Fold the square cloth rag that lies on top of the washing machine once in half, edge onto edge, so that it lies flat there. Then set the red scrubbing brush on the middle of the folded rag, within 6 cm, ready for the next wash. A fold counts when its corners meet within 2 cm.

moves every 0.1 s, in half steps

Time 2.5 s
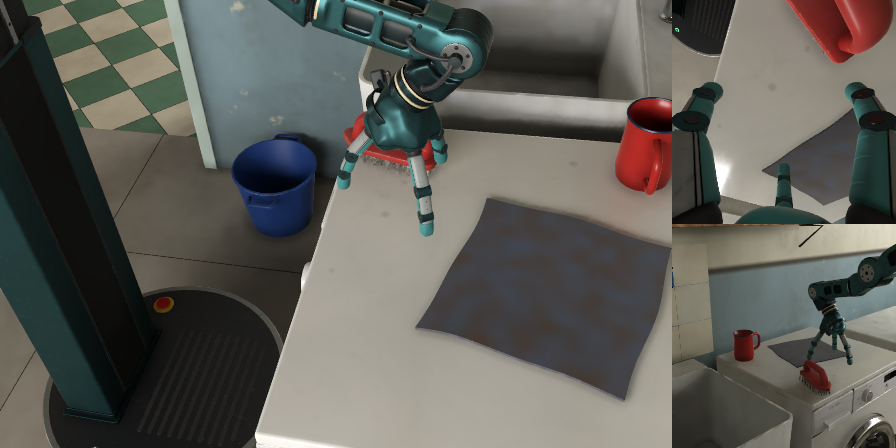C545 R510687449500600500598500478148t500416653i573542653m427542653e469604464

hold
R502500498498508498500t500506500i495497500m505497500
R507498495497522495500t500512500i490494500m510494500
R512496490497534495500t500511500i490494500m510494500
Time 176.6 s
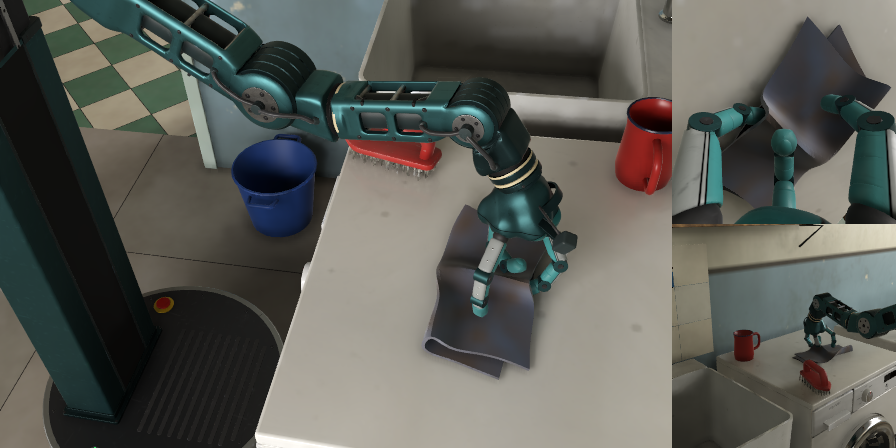C545 R540700413485596475402489518056t500470645i549528652m519489599e470648456

R494502507505524503500
R495504505508520502500
R497506504510518500500
R498506502509510494500
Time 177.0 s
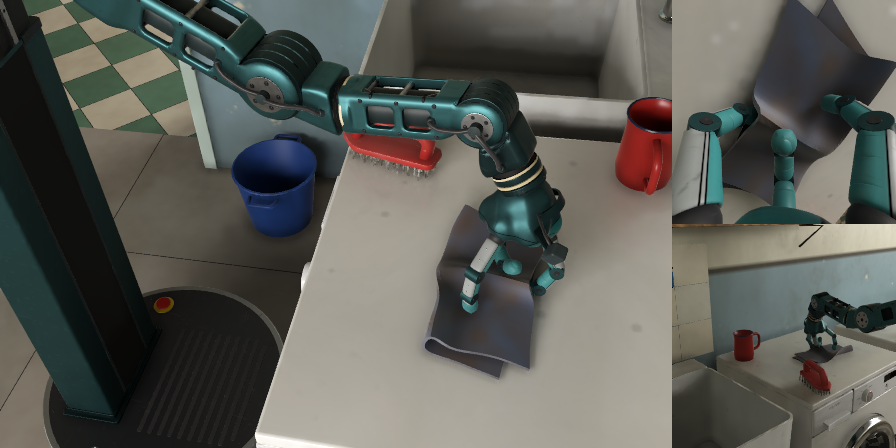C545 R539701414482597484406487531056t500470645i549528652m519489599e472643456

R498504500508502489500
R498504500506500489500
R498502500504500493500
hold
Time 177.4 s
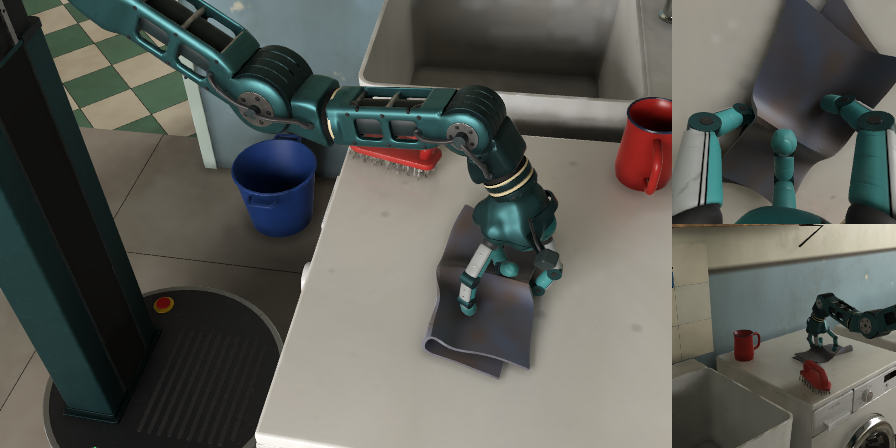C545 R539702414488599488405493531055t500470645i549528652m519489599e469648455

hold
hold
hold
R500502500500500498500
R500504500501500494500
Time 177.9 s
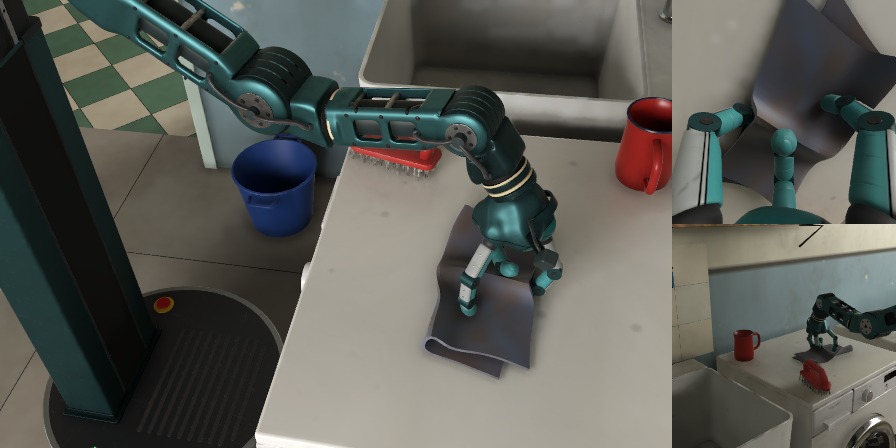C545 R539702414489599488405493530055t500470645i549528652m519489599e469648455

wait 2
R500502500
hold
Ri510506500
Ri507504501
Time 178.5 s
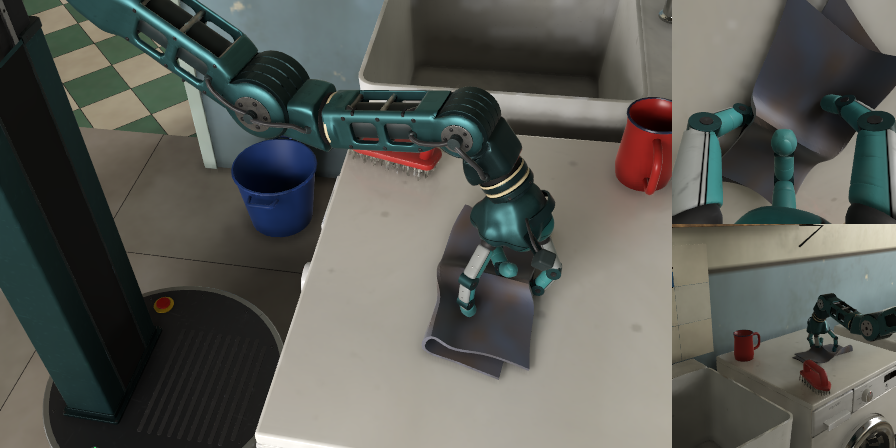C545 R539702414490599488405495530056t500470645i550529652m519489599e468650455

Ri506504501
Ri505503501
Ri505503501
Ri506503501
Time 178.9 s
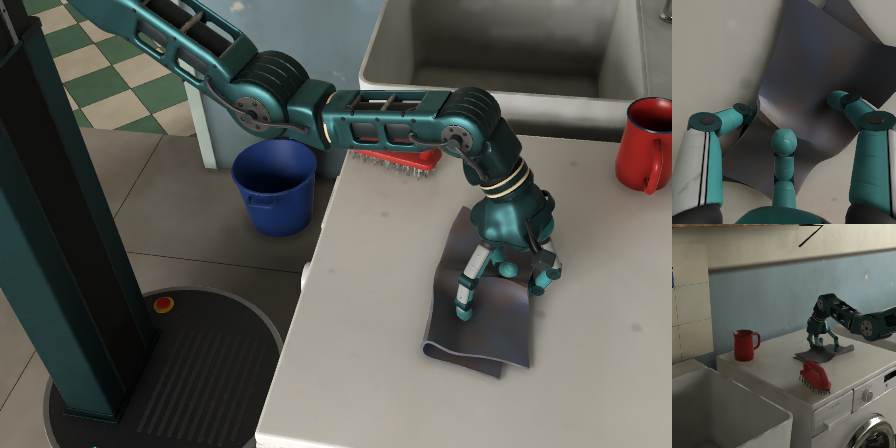C545 R539702414490599488405495530061t500470645i557533654m519489599e468650455

Ri506504500
Ri507504500
Rt500500499i507504499
Ri507504499
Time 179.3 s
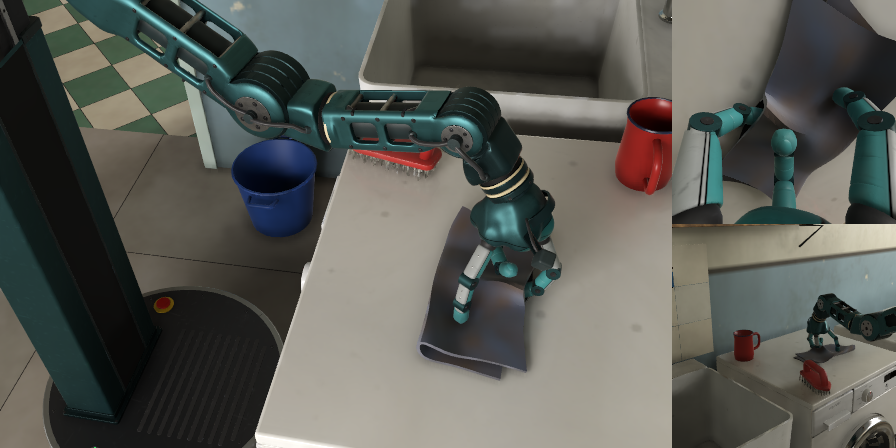C545 R539702415490599488405495530066t500470645i563536654m519489599e468650455

Ri507504499
hold
Ri506503499
Ri505503499
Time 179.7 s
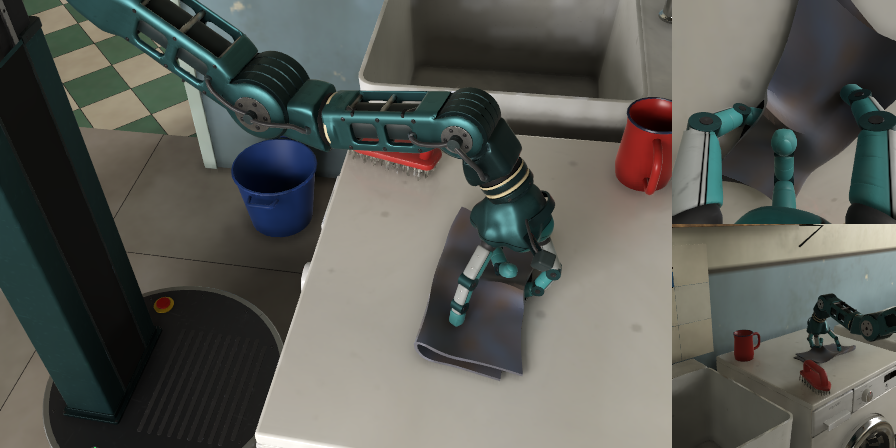C545 R539702414490599488405495530071t500470644i569540653m519489599e468650455

Rt500501500
R500502500
R500504500
Rt500500499
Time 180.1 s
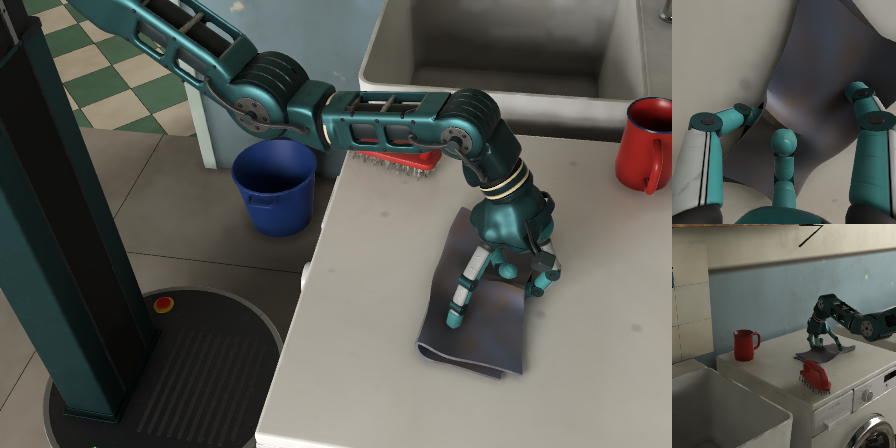C545 R539702414491599488405495530073t500471644i573542653m519489599e468650455

hold
hold
Rt500482504
Rt500481504
Rt500483503
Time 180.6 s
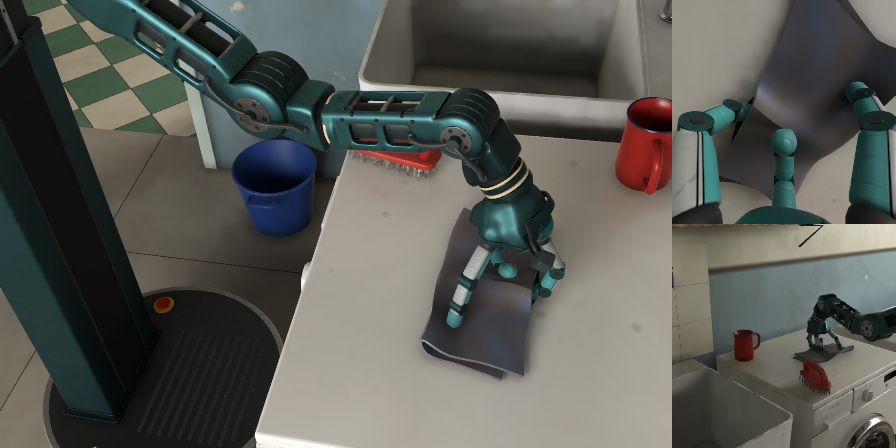C545 R539702414491599488405495530082t500458645i573542653m519489599e468650455

hold
hold
Rt500497500
hold
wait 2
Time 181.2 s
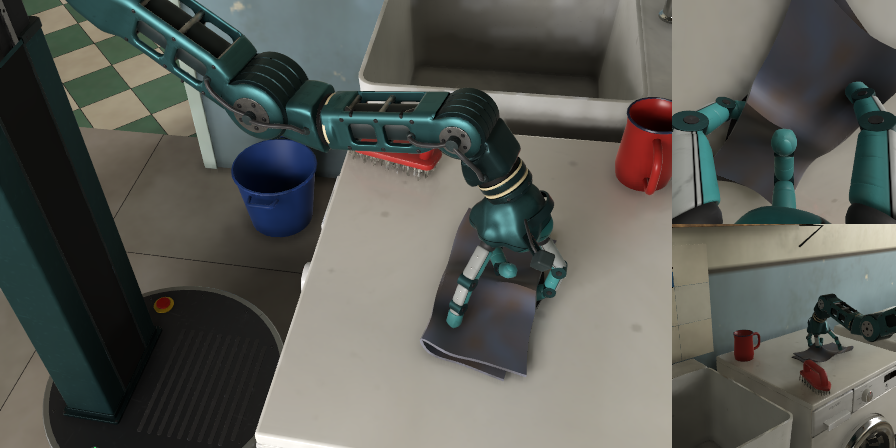C545 R539702414491599488405495530085t500454645i573542653m519489599e468650455

R500504500500500500500
R500506500498498498500
R500506500497498495500
R500506500497498495500
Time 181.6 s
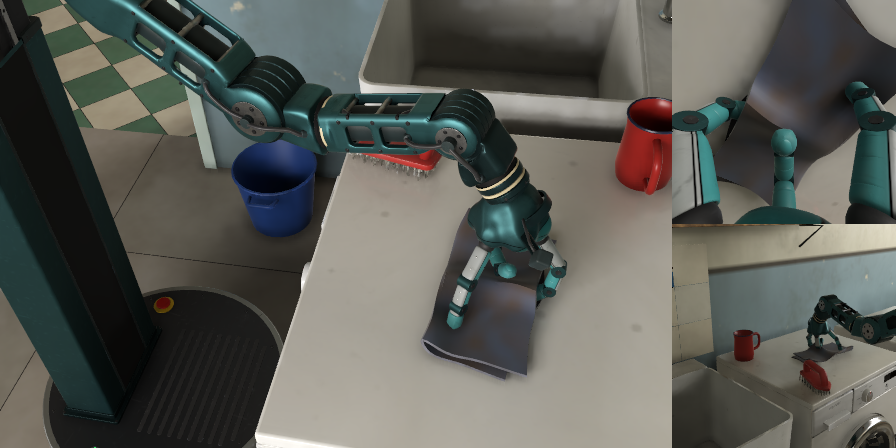C545 R539702414494599486405498530085t500454645i573542653m519489599e466653455

R500506500498498498500
Rt500498501
hold
hold
Rt500485506
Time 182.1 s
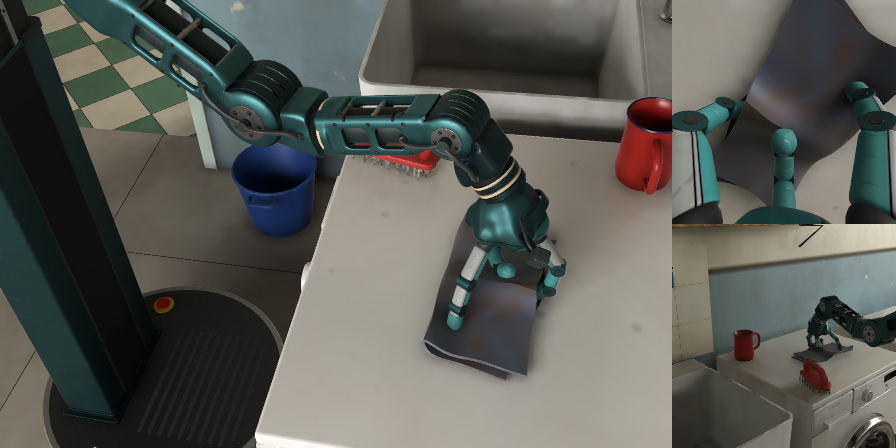C545 R539702414495599485404500529085t500454645i573542652m519489599e466654456

hold
Rt500485505
Rt500484503
R500512500502500502500t500484502
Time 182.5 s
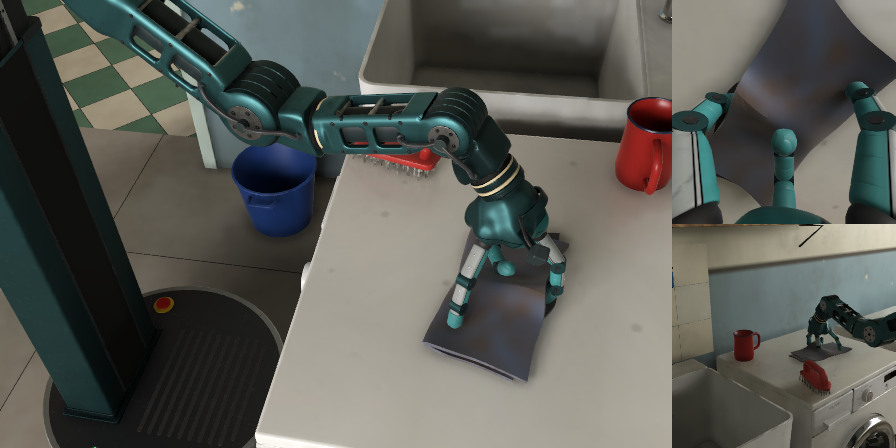C545 R539701414497599485404501529096t500437651i573542652m519489599e465654456

Rt500485501
Rt500489501
Rt500493501
Rt500495501
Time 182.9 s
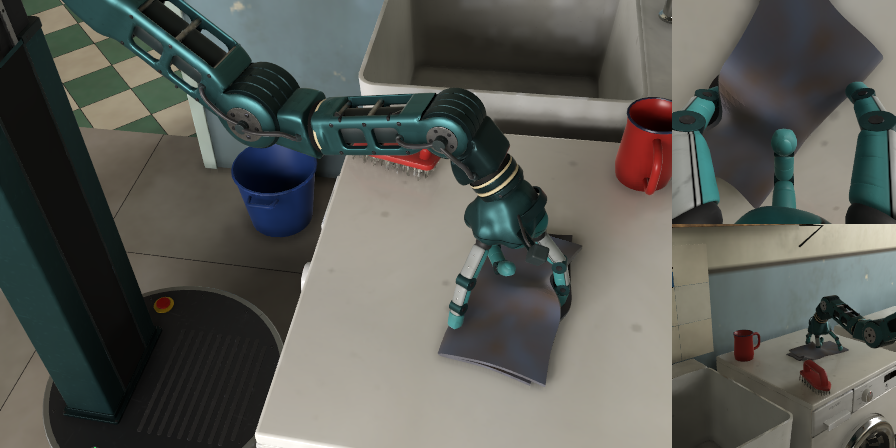C545 R539702414497599485404502529105t500424652i573542652m519489599e465655456

Rt500496501
Rt500496500
Rt500497500
hold
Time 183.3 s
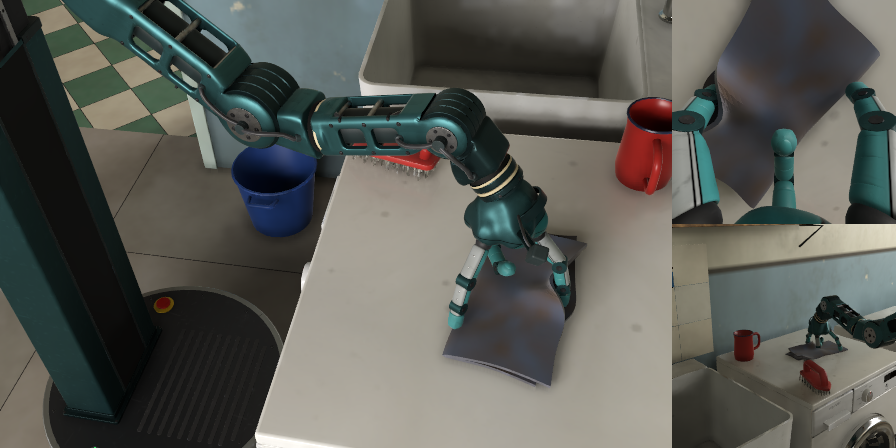C545 R539702414498599485404502529107t500420652i573542652m519489599e465655456

hold
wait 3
R494506501506498501500
R485502501507494495500
R475502501507490497500
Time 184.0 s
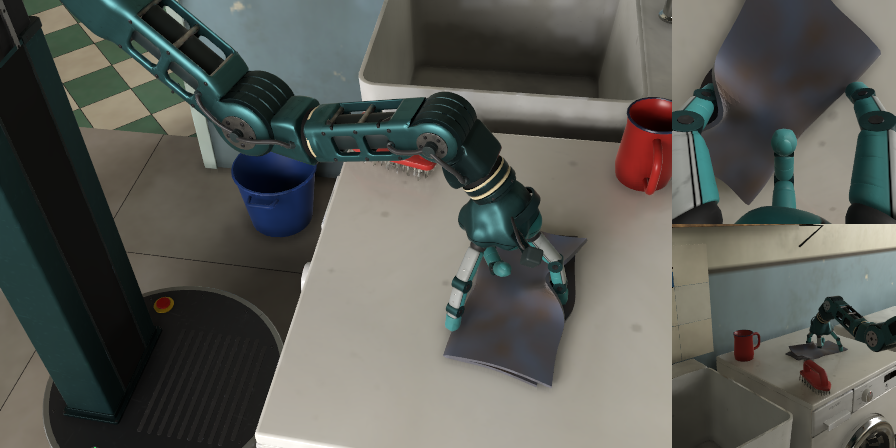C545 R537702414501599487404504526109t500418652i573542652m519489599e463658456

R467500503504486501500
R462500504502484502500
R463500502500484502500
R463502502500486502500
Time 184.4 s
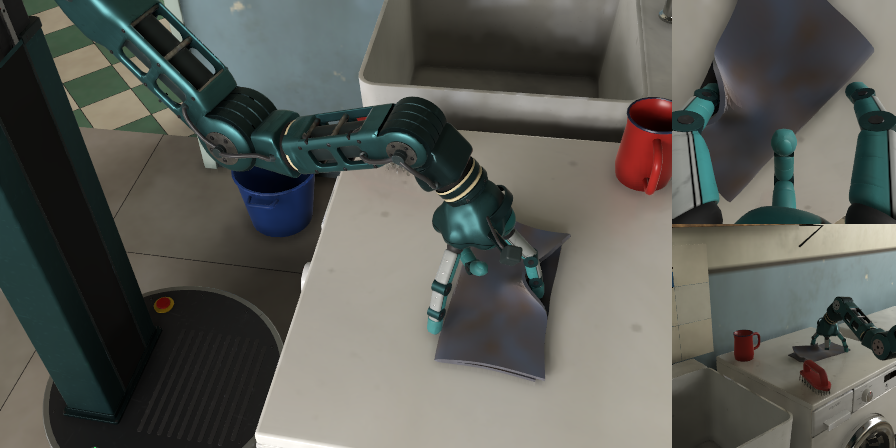C545 R529702415502599488401504515109t500418652i573542652m519489599e457664456

R465502503502486502500
R467502503502486502500
R471500502500486500500
R492492500
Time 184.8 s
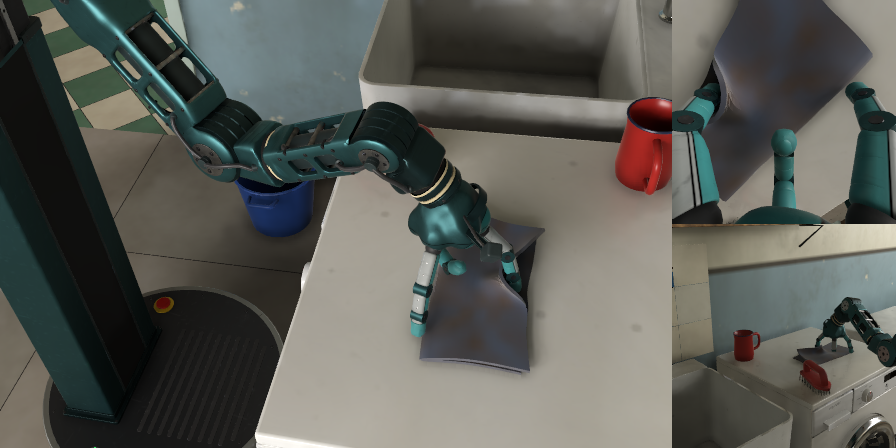C545 R523701416504599488400504505109t500418652i573542652m519489599e451668456

R515484499
R533482499502500502500
R542486496
R542482496502502500500
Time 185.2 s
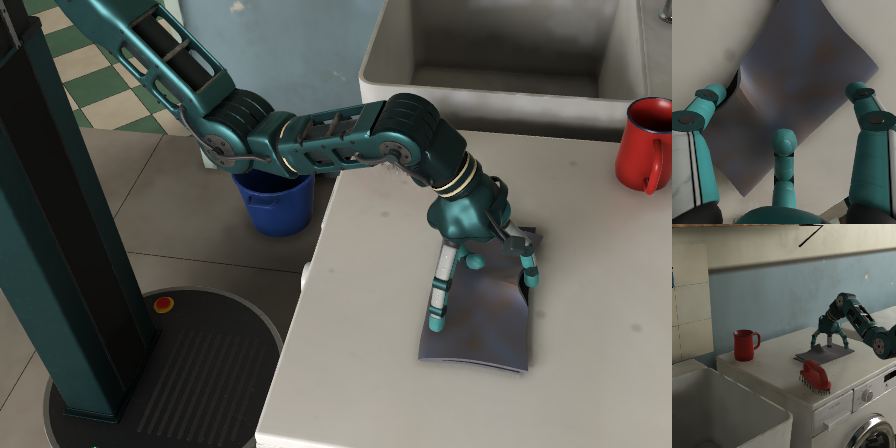C545 R530698415502599489400503505108t500419652i573542652m519489599e456663454

R539474498502506500500
R538470496502506498500
R536470495504506499500
R531474498
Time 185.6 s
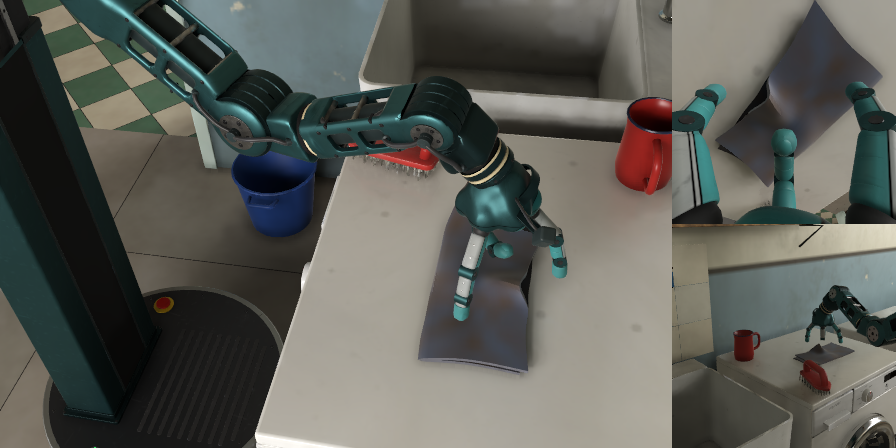C545 R538692414502600492400502510108t500419652i573542652m519489599e463655452

R527478499502504500500
R516486499
R508492500500502498500
hold
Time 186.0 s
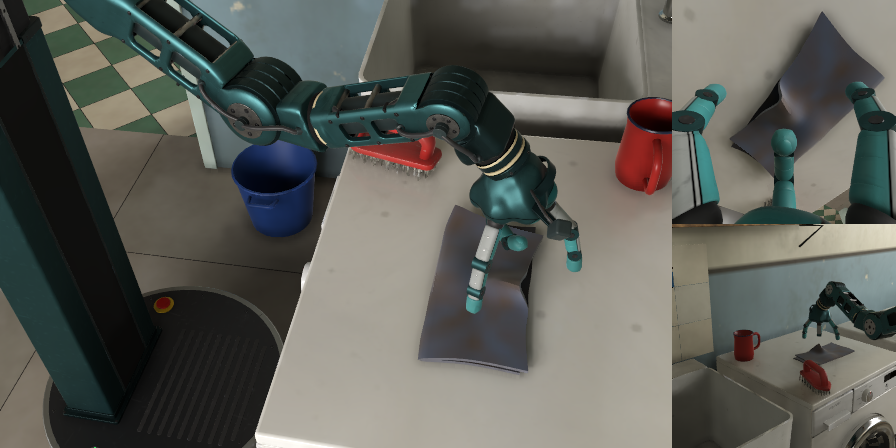C545 R541690414502600492401503511108t500419652i573542652m519489599e466650451

hold
hold
Ri497499500m497502511
Rm495503514
Ri497498500m494503513
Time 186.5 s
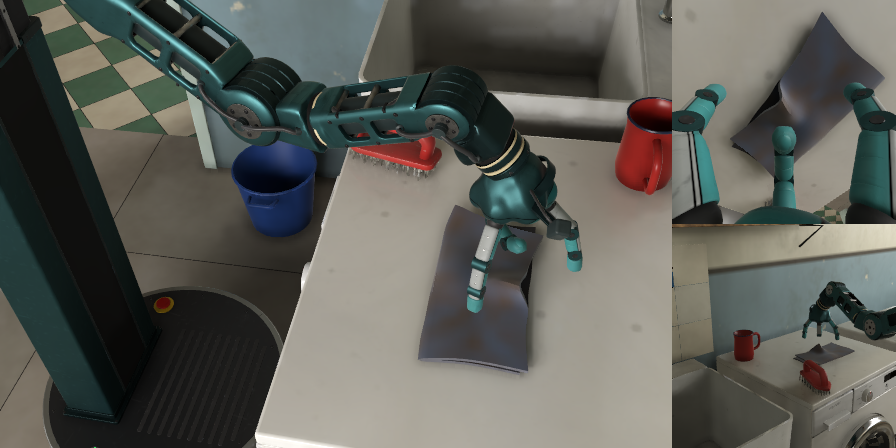C545 R541690414502600492401503511105t500419652i571541653m517490607e466650451

Ri496498500m493504513
Ri496497500m492505513
Ri495497500m491505512
Ri495497500m490505512
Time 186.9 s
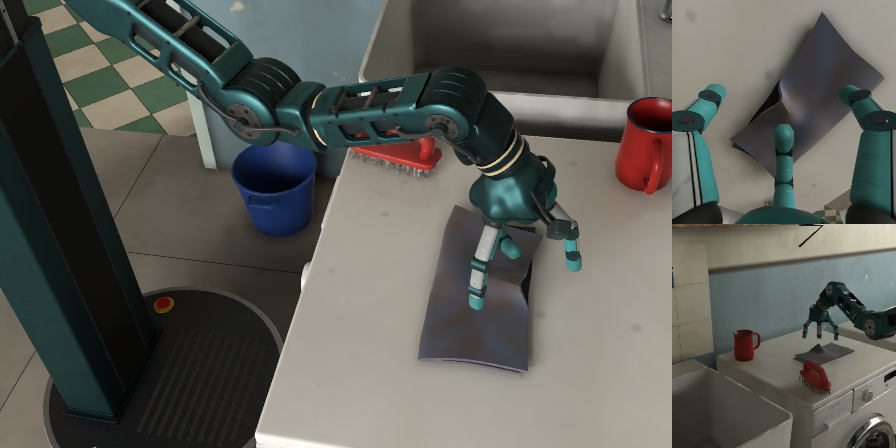C545 R541690414502600492401503511094t500420653i566538653m508496623e466650451

Rt500498500i495497500m490506511
Rt500496500i495497500m489506511
Ri496498500m488507510
Rm488507509
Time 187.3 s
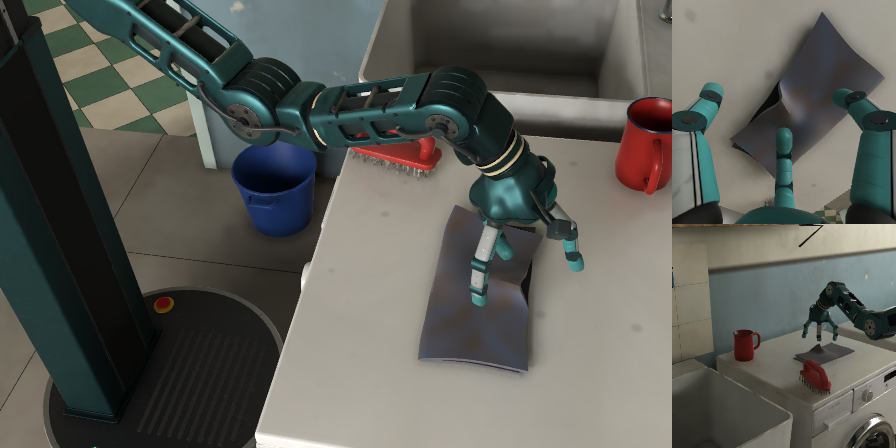C545 R541690414502600492401503511089t500416652i560534653m495503636e466650451

Rm487508509
Rm486508508
R504500501502496500500m486508507
R505500503502494500500m485509506
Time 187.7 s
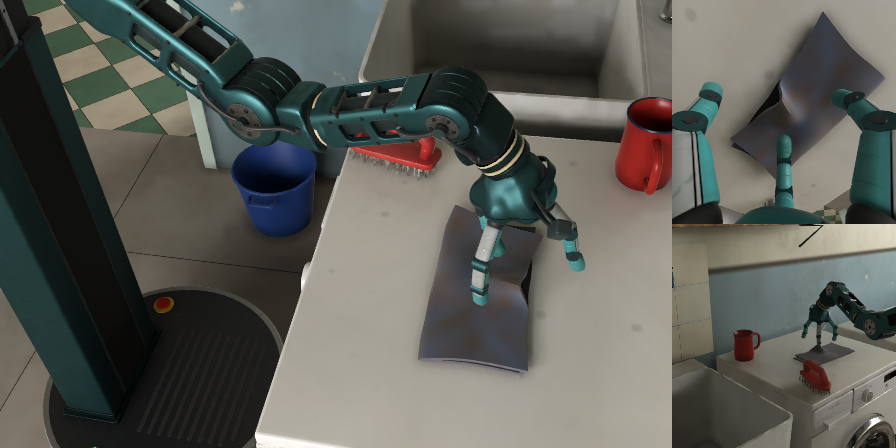C545 R541690414502600493401503510101t500415652i559534653m479512647e466649451

R507498504502494498500m485509505
R507500506504494499500m484509504
R507500504504492499500m484509502
R507500504502492498500m484509501
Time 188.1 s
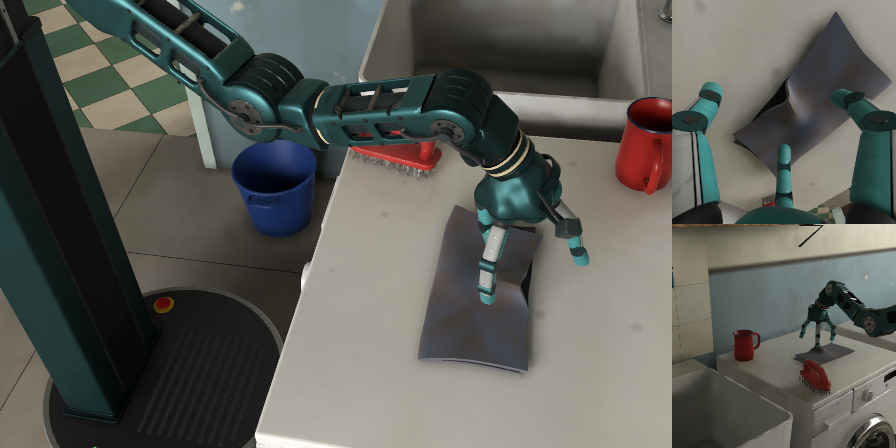C545 R543690415503600495400503505116t500416652i559534653m460523652e467647450

R507500506502494498500m484509500
R507500506502494498500m487507500
R507500506502492498500t500501500m491505500
R507498504504492499500
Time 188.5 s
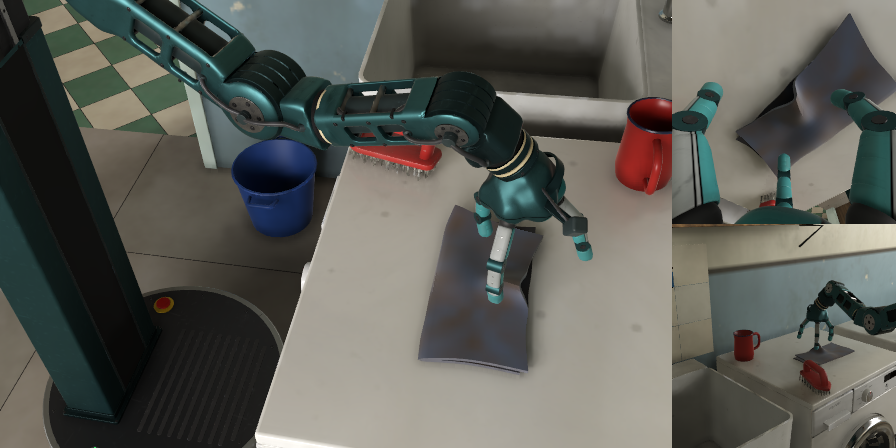C545 R544690417504600497400504500128t500416653i559534653m444532653e468646450

R507500504504494499500t500502500
R507500504502494498500t500502500
R507500506502492498500t500502500
R507498506504492499500
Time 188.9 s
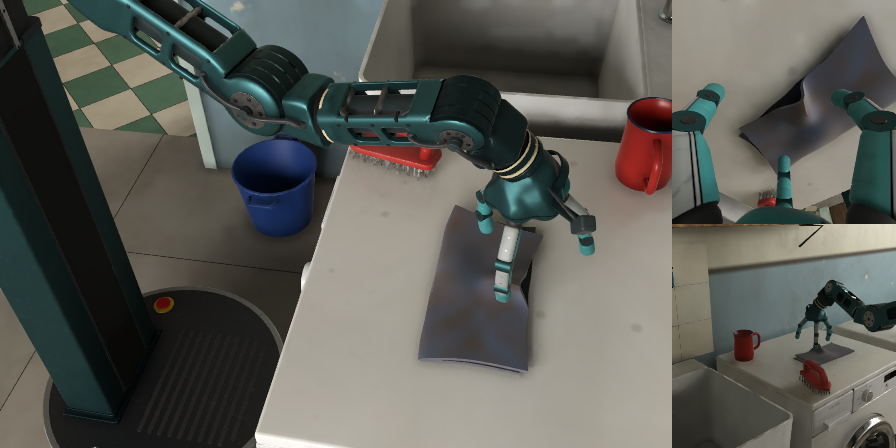C545 R546689418505600500400505495128t500419653i559534653m442533653e469644449

R507500506504494501500t500501500
R507500504502494498500
hold
hold
